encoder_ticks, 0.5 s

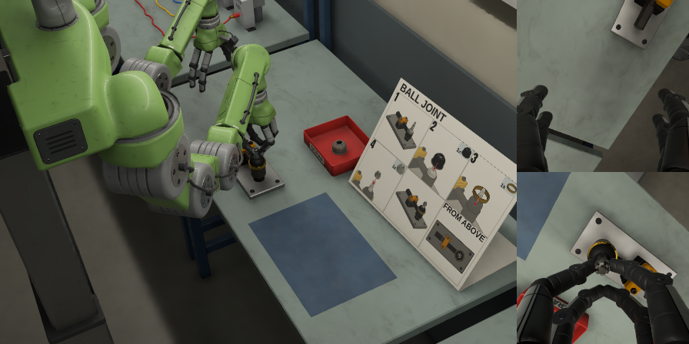R joints -49 33 18 56 130 135 51, 439 216 110, 0 0 -100, -61 79 0, 10, tips 18 -13 145, 18 13 145, -18 5 145, -18 -4 146. L joints 38 -3 75 41 61 -149 48, 442 480 181, 0 0 -100, -91 -42 0, 126, tips 18 74 146, 18 -74 146, -18 -74 147, -18 74 147. Torso joints 807. Base. Camera -70 -1061 1260, 27 69 -67, 90 -43 -8
1490,2419,2253,2681,3523,3584,2627,10,18,-13,145,18,13,145,-18,5,145,-18,-4,146,2479,2009,2905,2518,2739,357,2590,126,18,74,146,18,-74,146,-18,-74,147,-18,74,147,807,0,0,2048

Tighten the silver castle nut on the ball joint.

1499,2420,2230,2712,3515,3598,2863,0,18,9,133,18,-22,124,-18,-29,122,-18,32,121,2479,2010,2904,2517,2739,357,2590,126,18,74,147,18,-74,147,-18,-73,147,-18,74,147,807,0,0,2048
